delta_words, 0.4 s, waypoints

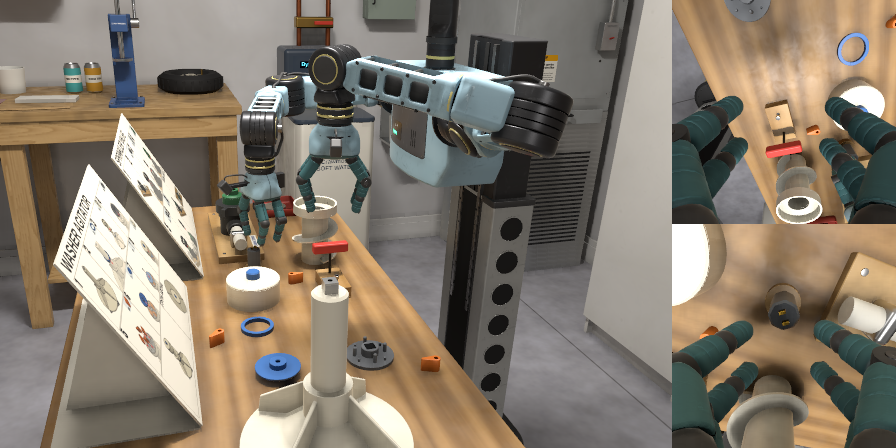R -144 483 1171, 0 100 0, -57 0 82, 44, tips 19 -30 131, 19 30 131, -19 30 131, -19 -29 131. L 3 339 967, 0 100 1, -100 0 -2, 59, tips 19 38 131, 19 -38 131, -19 -38 131, -19 38 131. Base. Camera 568, 1 37 93, 100 -2 0

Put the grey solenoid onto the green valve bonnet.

R left 3 down 41 away 5 ccw 17 open 1t500500500i500500500m500500500r500500500 L open 1t500500500i500500500m500500500r500500500 B500500500
